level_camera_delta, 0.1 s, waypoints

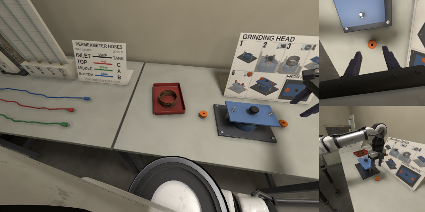R 529 364 280, -1 100 0, 6 0 100, 50. Base. Camera 490, 0 78 62, 100 0 0

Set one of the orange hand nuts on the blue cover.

R518572499501414499500 B500500500
